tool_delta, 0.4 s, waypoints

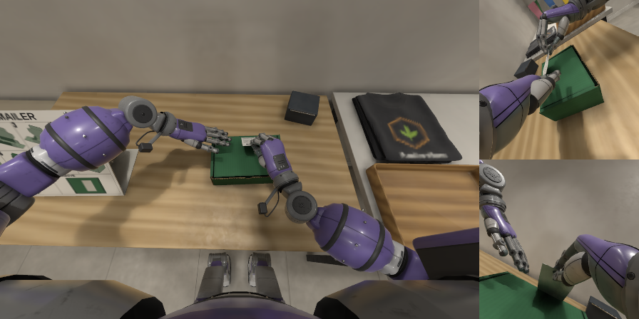R 47 455 291, -36 61 70, -10 -78 62, 0, tips 16 44 124, 21 54 125, 4 53 126, -12 47 121. L -135 506 303, 0 100 0, -98 0 -22, 30, tips 55 -104 74, 26 -144 96, 5 -153 102, -18 -145 97. Base. Head 0 62. Camera 1387, 0 88 47, 100 0 0

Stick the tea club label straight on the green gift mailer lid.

R500469507515501505500t501516493i499487494m501492495r500499500 L500500500500500500499t500500499i500499498m500500500r500500500
